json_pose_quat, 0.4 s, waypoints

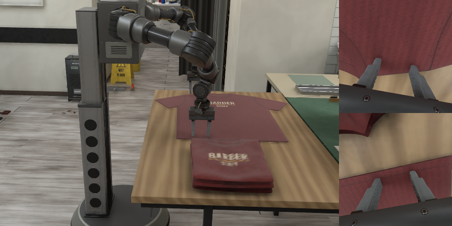R 416 -282 23, 0 0 -100, -100 1 0, 55. L 424 342 23, 0 0 -100, -100 1 0, 55. Base. Camera 295 -1817 695, -1 94 -35, 100 2 2
{"right": {"position": [0.416, -0.282, 0.023], "rotation": [0.001, -0.703, 0.711, -0.002], "gripper": 0.055}, "left": {"position": [0.424, 0.342, 0.023], "rotation": [0.001, 0.703, -0.711, 0.002], "gripper": 0.055}, "base": [0.000, 0.000, 0.000]}

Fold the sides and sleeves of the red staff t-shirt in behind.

{"right": {"position": [0.416, -0.283, 0.018], "rotation": [0.002, -0.703, 0.711, -0.002]}, "left": {"position": [0.425, 0.342, 0.017], "rotation": [0.000, 0.703, -0.711, 0.002]}}
